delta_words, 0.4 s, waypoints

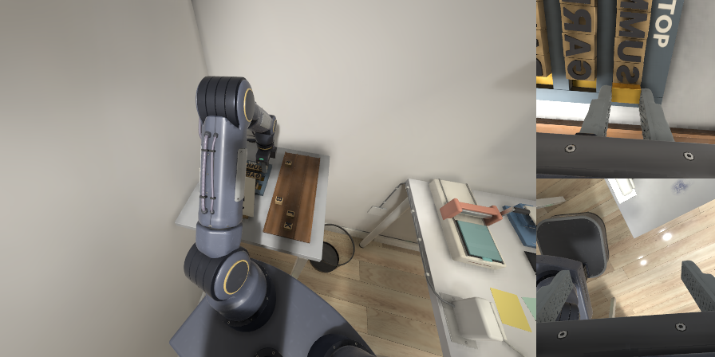R 530 248 -60, 0 100 0, 81 0 -59, 110. L -11 640 564, 0 100 0, 24 0 97, 27. Base. Head 36 52. Camera 1483, 0 79 62, 100 0 0

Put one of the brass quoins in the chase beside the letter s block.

R right 0 tipaway 0 L right 1 down 5 close 9 E499500
